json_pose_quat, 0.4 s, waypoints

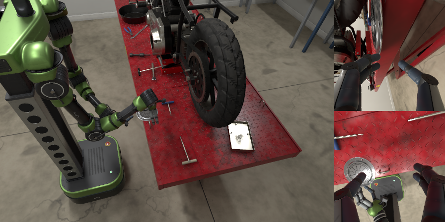R 513 -139 864, 13 -3 -99, -12 -99 2, 105, tips 0 -62 145, 12 60 147, -12 60 146. L 392 36 706, 81 48 -34, -32 -12 -94, 39, tips 0 29 145, 12 -28 147, -12 -28 147. Base. Camera 332 -990 1906, 19 63 -76, 96 -27 2
{"right": {"position": [0.513, -0.139, 0.864], "rotation": [0.012, 0.996, -0.061, 0.067], "gripper": 0.105, "thumb": [0.000, -0.062, 0.145], "index": [0.012, 0.060, 0.147], "middle": [-0.012, 0.060, 0.146]}, "left": {"position": [0.392, 0.036, 0.706], "rotation": [0.508, -0.700, 0.424, -0.270], "gripper": 0.039, "thumb": [0.000, 0.029, 0.145], "index": [0.012, -0.028, 0.147], "middle": [-0.012, -0.028, 0.147]}, "base": [0.000, 0.000, 0.000]}

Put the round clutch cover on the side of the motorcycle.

{"right": {"position": [0.512, -0.139, 0.863], "rotation": [0.012, 0.996, -0.059, 0.070], "index": [0.012, 0.061, 0.147], "middle": [-0.012, 0.061, 0.146]}, "left": {"position": [0.392, -0.034, 0.721], "rotation": [0.515, -0.669, 0.426, -0.325], "gripper": 0.040, "index": [0.012, -0.027, 0.147], "middle": [-0.012, -0.027, 0.147]}, "base": [0.000, 0.000, -0.001]}
